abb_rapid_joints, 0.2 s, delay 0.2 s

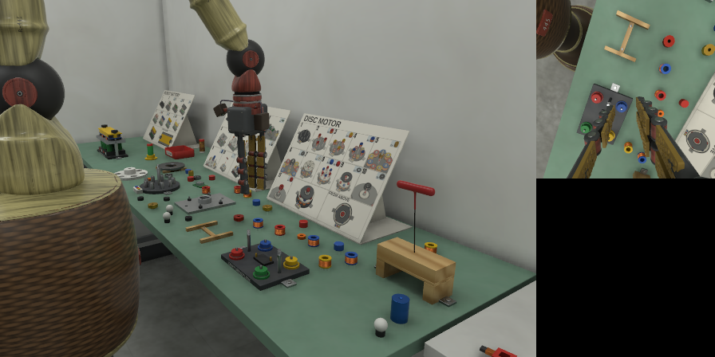R joints 7 1 35 111 0 31 51, 462 -52 164, 1 -1 -100, 84 54 1, 36. Torso joints 260. Base. Camera 98 -934 449, 40 87 -28, 91 -42 -1
MoveAbsJ [6.8,1.3,35.3,111.1,-0.4,31.4,51.2], vmax, fine, tool0;
g_MoveTo 35.8;
Set_torso [259.7];
Set_base [0.0,0.0,0.0];

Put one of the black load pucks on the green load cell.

MoveAbsJ [-6.6,-3.3,34.1,114.5,-0.5,34.0,58.6], vmax, fine, tool0;
Set_base [0.0,-0.1,0.0];
